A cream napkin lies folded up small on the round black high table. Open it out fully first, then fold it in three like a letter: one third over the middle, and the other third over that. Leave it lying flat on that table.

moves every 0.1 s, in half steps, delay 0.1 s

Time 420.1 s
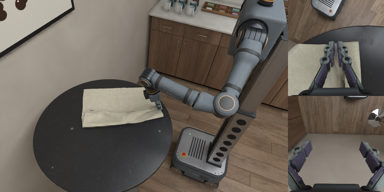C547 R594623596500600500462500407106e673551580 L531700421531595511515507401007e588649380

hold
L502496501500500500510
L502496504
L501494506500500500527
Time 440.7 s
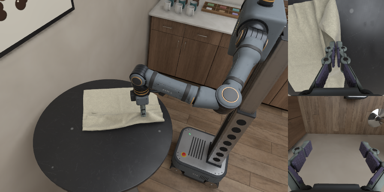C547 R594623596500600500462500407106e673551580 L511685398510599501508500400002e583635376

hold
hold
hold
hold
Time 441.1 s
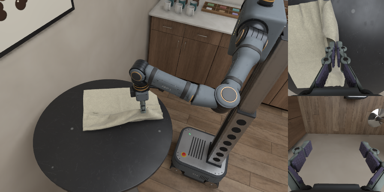C547 R594623596500600500462500407106e673551580 L510681400510599501509500400002e582635376

hold
hold
hold
hold
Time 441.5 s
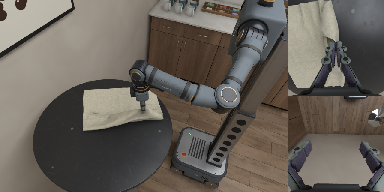C547 R594623596500600500462500407106e673551580 L510681400510599501509500400002e582635376

hold
hold
hold
hold
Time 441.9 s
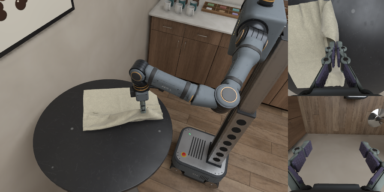C547 R594623596500600500462500407106e673551580 L510681400510599501509500400002e582635376

hold
hold
hold
hold
hold
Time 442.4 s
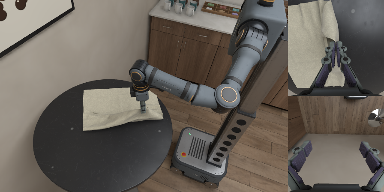C547 R594623596500600500462500407106e673551580 L510681400510599501509500400002e582635376

hold
L500498526508498503500
L494498551513496506500
L490502575519494507500
L488508582519494507500
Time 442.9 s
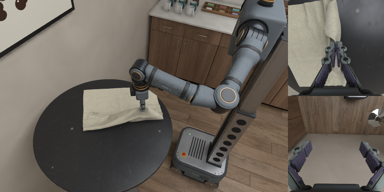C547 R594623596500600500462500407106e673551580 L509682405508599506510505401002e581637378

L488520582520494506500
L488530578520494506500
L491544563523496505500
L494550546524496503500
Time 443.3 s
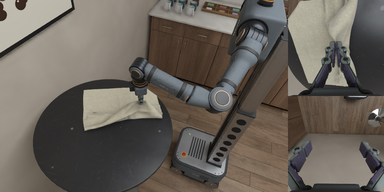C547 R594623596500600500462500407106e673551580 L507686417505599516513516402002e580645383

L497540527519498503500
L501524513
hold
hold
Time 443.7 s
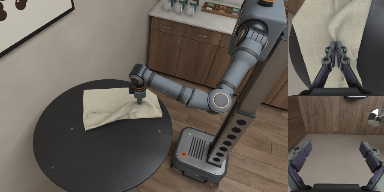C547 R594623596500600500462500407106e673551580 L506691420504597524513524404002e581647383

hold
hold
L505512492503500502500
L507524481506500502500
L511532472511498502500
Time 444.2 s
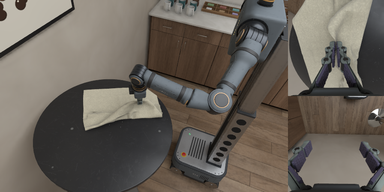C547 R594623596500600500462500407106e673551580 L506692420504597525513525404002e582646382

L513534465515498502500
L513532461519498503500
L513530461521498501500
L509520470516498501500
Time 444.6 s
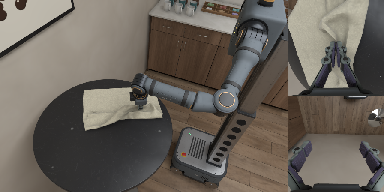C547 R594623596500600500462500407106e673551580 L508697416503595531513531406002e585642378

hold
hold
hold
hold
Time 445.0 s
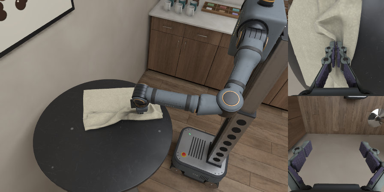C547 R594623596500600500462500407106e673551580 L508700412502593538514537408002e587639375

hold
hold
hold
L503494502500500500513
L502490504499500502525
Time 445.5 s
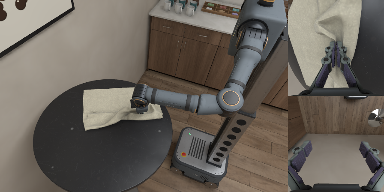C547 R594623596500600500462500407106e673551580 L508699412502593538514537408002e587639375

L502482504
L503474502496500500524
L506458499491502496500
L507442497483502494505
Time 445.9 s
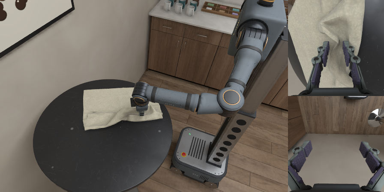C547 R594623596500600500462500407106e673551580 L508697413502593537514536408033e587637375

L513432513474502493500
L522432533467504493503
L533446559461504494500
L536458573459504497500
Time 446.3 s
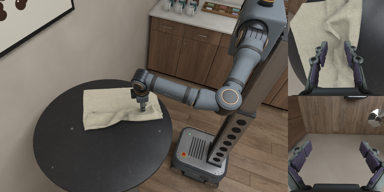C547 R594623596500600500462500407106e673551580 L510687416507597522513521403040e583639377

L530472564469502499500
hold
hold
hold
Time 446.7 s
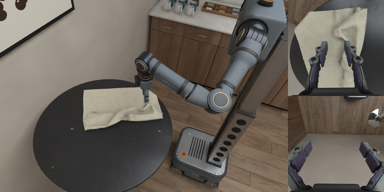C547 R594623597500600500462500407106e673551580 L514684424507599509513508401040e581648384

hold
L504500498500500500500
hold
L503498502500498500500
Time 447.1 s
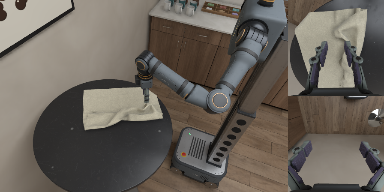C547 R594623596500600500462500407106e673551580 L514684423507599509513508401040e581648384

L504500505498484499500
L505502508498470499500
L506506509498458499500
L506506509498452499500
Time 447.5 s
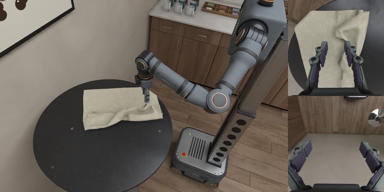C547 R594623596500600500462500407106e673551580 L514685425507599509524507403040e581649385

L505506510498450499500
L505506510498448499503
L504506512498448499500
L505508510497448498500
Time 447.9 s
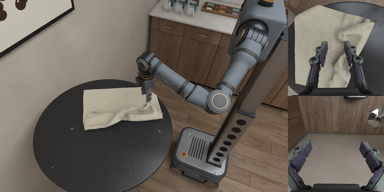C547 R594623596500600500462500407106e673551580 L514686426505599509548506413041e582649385

L505506510497448498500
L505508510498448499500
L505506510498448499500
L505508510498448499500
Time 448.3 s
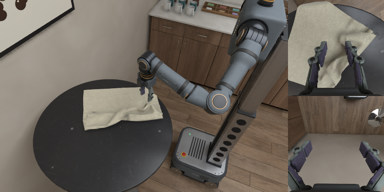C547 R594623596500600500462500407106e673551580 L514687428504600509568504426043e582651385

L505506510498448499500
L507506512498448499500
L506506513498448499500
L505506510498448499500
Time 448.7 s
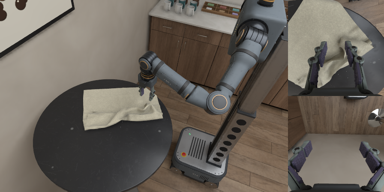C547 R594623596500600500462500407106e673551580 L515689430502600509587503450043e583652386

L505506510499448497500
L505506510499448497503
L505508510498448496500
L505508510497448498500
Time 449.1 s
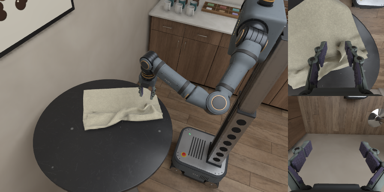C547 R594623596500600500462500407106e673551580 L515690431501600509596501472043e583653387

L505506510497448498500
L505506510498450499500
L505504508498464499500
hold
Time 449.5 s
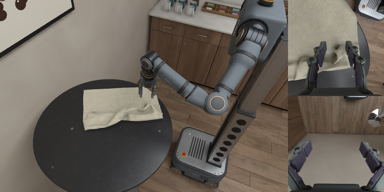C547 R594623596500600500462500407106e673551580 L515691433500600507600500501046e583656389

hold
hold
hold
hold
L509514489494494501495
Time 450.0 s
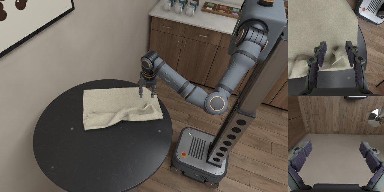C547 R594623596500600500462500407106e673551580 L515691433500600507600500505046e583657390

L515528481490490501492
L519542474488488500500
L517544473488488500500
L513542475
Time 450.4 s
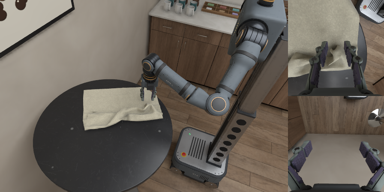C547 R594623596500600500462500407106e673551580 L517696431500600503600500509038e585658389

L510536480
L508526488
L504514493
hold
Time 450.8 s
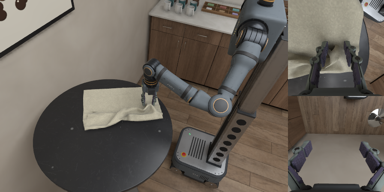C547 R594623596500600500462500407106e673551580 L518701428500600500599500512038e588659388

L504500498500500500490
hold
L503496499
hold
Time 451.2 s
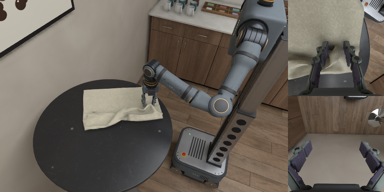C547 R594623596500600500462500407106e673551580 L518702428500600500599500512032e588658388

hold
hold
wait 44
L503498499500500500490
hold
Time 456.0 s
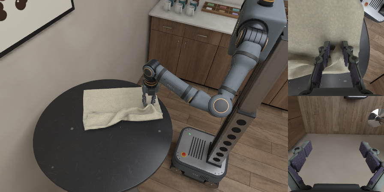C547 R594623596500600500462500407106e673551580 L518702428500600500599500512028e588658388

hold
hold
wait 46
L503498499500500500491
L503500499
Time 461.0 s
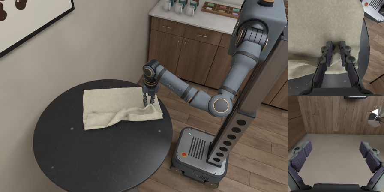C547 R594623596500600500462500407106e673551580 L518702428500600500599500512018e588659388

hold
hold
hold
hold
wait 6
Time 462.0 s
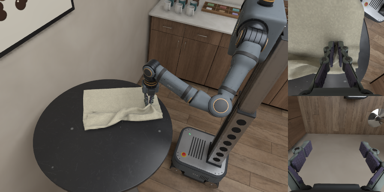C547 R594623596500600500462500407106e673551580 L518702428500600500599500512009e588659388

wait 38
L503498499500500500495
hold
L503500499
hold
hold
hold
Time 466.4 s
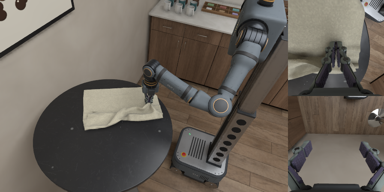C547 R594623596500600500462500407106e673551580 L518702428500600500599500512002e588659388

hold
L510488506509500494500
L516476515519500489500
L524472522528500482500
L530474527533502478500
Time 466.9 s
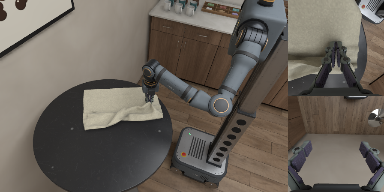C547 R594623596500600500462500407106e673551580 L519700429503600505599496512002e588658388

L536482530536504473500
L537492531536506470500
L537502528532506473500
L535512523527506477500
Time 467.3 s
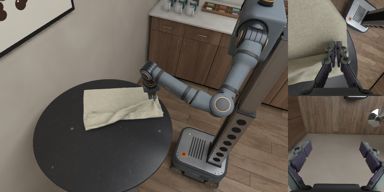C547 R594623596500600500462500407106e673551580 L524698433517596522598481508002e587654385

L526512514520504484500
hold
hold
hold
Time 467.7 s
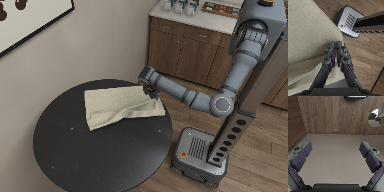C547 R594623596500600500462500407106e673551580 L527700436525592531596472503002e587655385

hold
hold
L500472486498514506500
L495446471497528512500
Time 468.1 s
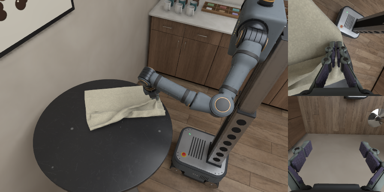C547 R594623596500600500462500407106e673551580 L527700436526592531596472502002e587654385

L489426457505540515500
L489422450513542513500
L487428449526540507500
L489434450537536502500
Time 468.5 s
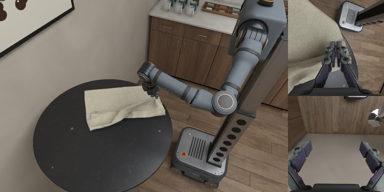C547 R594623596500600500462500407106e673551580 L526689429525592530596479482002e585643378

L487444454545528500500
L488450456548522500500
L488456456549516501500
L488458456551512502500
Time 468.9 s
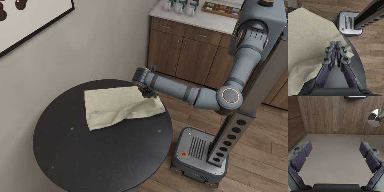C547 R594623596500600500462500407106e673551580 L523681422531583547592486465002e585635375

L488460456553508503500
L490462456554504504500
L491464454553498506500
L492466452552494507500
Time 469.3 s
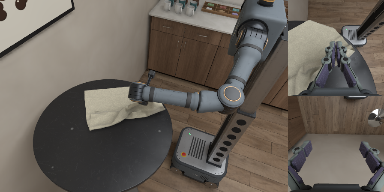C547 R594623596500600500462500407106e673551580 L521676416532570564591496459002e584633374

L494470451552488507500
L496474450551484506500
L499480450549478505500
L502484449547476504500
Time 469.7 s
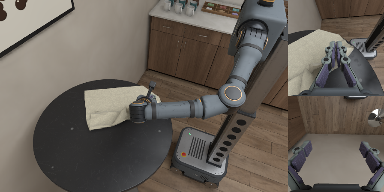C547 R594623596500600500462500407106e673551580 L519672409525551583593510466002e585632374

L507494441543472504500
L515504431537472505500
L526520422525478513500
L536532414511484519500
